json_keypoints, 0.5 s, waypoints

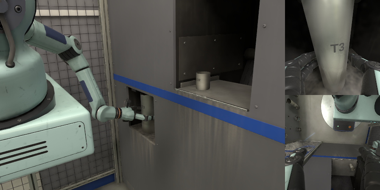R 360 -250 755, 0 0 -100, 0 100 0, 152, tips 0 -92 177, 15 90 178, -15 90 178. L 705 417 103, 97 -8 -24, -8 -100 1, 87, tips 0 56 177, 15 -54 178, -15 -54 178. Camera 92 -584 559, 48 83 -28, 86 -51 -5
{"right": {"points": [360.2, -249.9, 875.3, 360.1, -336.0, 755.3, 360.2, -163.7, 755.3], "thumb": [0.0, -91.8, 176.7], "index": [15.2, 90.2, 178.2], "middle": [-15.2, 90.2, 178.2]}, "left": {"points": [589.1, 426.7, 132.5, 700.8, 363.8, 103.6, 709.3, 470.9, 103.0], "thumb": [0.0, 55.5, 177.0], "index": [15.2, -54.4, 178.1], "middle": [-15.2, -54.4, 178.1]}}

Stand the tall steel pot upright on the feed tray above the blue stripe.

{"right": {"thumb": [0.0, -91.7, 176.7], "index": [15.2, 90.1, 178.2], "middle": [-15.2, 90.1, 178.2]}, "left": {"points": [589.1, 426.7, 132.5, 701.8, 376.4, 103.5, 708.3, 458.3, 103.1], "thumb": [0.0, 30.8, 173.4], "index": [15.2, -32.0, 175.7], "middle": [-15.2, -32.2, 175.7]}}
